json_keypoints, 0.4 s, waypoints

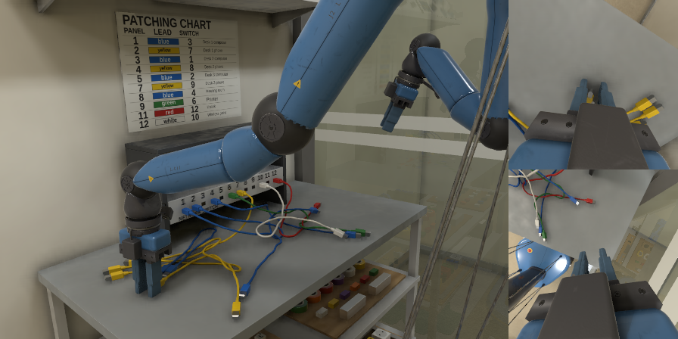R 386 -340 267, 39 7 -92, 56 -81 17, 24. L 544 372 13, -1 5 -100, 97 26 0, 24. Base. Camera -140 761 437, 67 -70 -24, -73 -69 -4
{"right": {"points": [339.6, -349.2, 377.0, 373.7, -322.9, 262.9, 398.3, -358.1, 270.5]}, "left": {"points": [545.5, 366.1, 133.3, 565.1, 377.5, 13.5, 523.0, 366.4, 13.4]}, "base": [0.0, 0.0, 0.000]}

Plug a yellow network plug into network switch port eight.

{"right": {"points": [339.2, -348.3, 377.1, 373.6, -321.8, 263.1, 398.1, -357.0, 270.6]}, "left": {"points": [545.1, 366.3, 133.6, 553.3, 374.7, 13.8, 534.0, 369.6, 13.8]}, "base": [0.1, -0.2, 0.000]}
